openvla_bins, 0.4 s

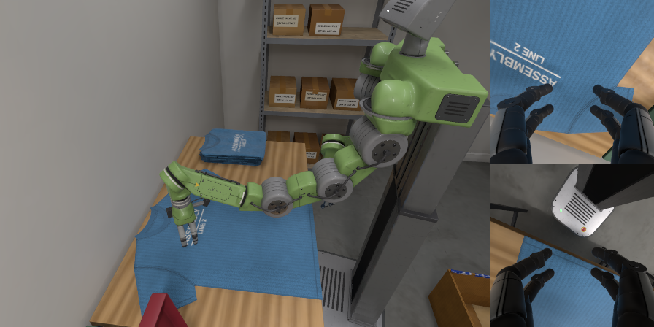R 313 141 1126, 0 81 59, 35 55 -76, 60, tips 18 -38 147, 18 38 147, -18 38 147, -18 -38 147. L -199 241 948, 1 81 59, 35 55 -76, 61, tips 18 39 147, 18 -38 146, -18 -38 146, -18 38 146. Base. Camera 868, 0 -81 -59

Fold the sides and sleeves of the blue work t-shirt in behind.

127 128 128 128 128 128 121 128 128 128 128 128 128 128 128 128 128 128 128 127 129 128 128 128 128 124 128 128 128 128 128 128 128 128 128 128 128 128 151 163 83
